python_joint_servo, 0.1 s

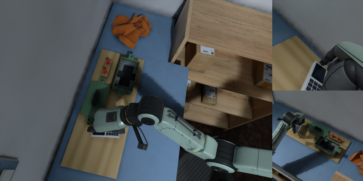R joints -28 31 91 12 -86 -17, 639 362 930, 1 1 -100, 68 74 1, 72, tips 19 -5 149, 19 119 150, 8 54 75, -14 51 67. Torso joints 626. Camera 518 455 1684, 21 -36 -91, -65 -74 14
arm.servo_j([-0.482, 0.538, 1.588, 0.211, -1.498, -0.294])
arm.gripper.move(0.072)
arm.move_thumb(0.019, -0.005, 0.149)
arm.move_index(0.019, 0.119, 0.150)
arm.move_middle(0.008, 0.054, 0.075)
arm.move_ring(-0.014, 0.051, 0.067)
torso.move(0.626)

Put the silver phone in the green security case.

arm.servo_j([-0.494, 0.545, 1.630, 0.144, -1.529, -0.192])
arm.gripper.move(0.057)
arm.move_thumb(0.020, 0.013, 0.151)
arm.move_index(0.020, 0.103, 0.153)
arm.move_middle(0.008, 0.053, 0.076)
arm.move_ring(-0.013, 0.050, 0.068)
